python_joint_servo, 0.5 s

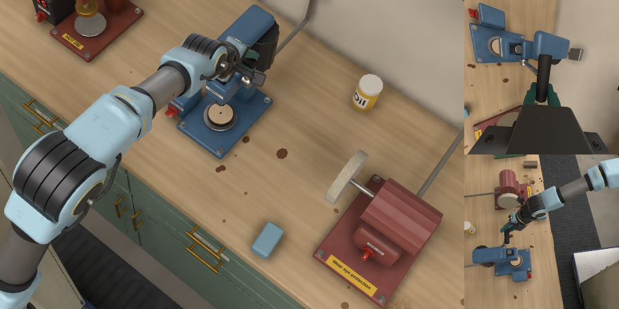R joints 19 26 23 89 -20 25 -78, 870 -160 1225, 67 0 -74, 74 0 67, 20. Torso joints 747. Camera 192 -556 2298, 40 24 -89, 62 -79 6
arm.servo_j([0.333, 0.461, 0.394, 1.552, -0.350, 0.441, -1.353])
arm.gripper.move(0.020)
torso.move(0.747)

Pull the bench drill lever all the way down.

arm.servo_j([0.313, 0.557, 0.422, 1.345, -0.331, 0.680, -1.403])
arm.gripper.move(0.001)
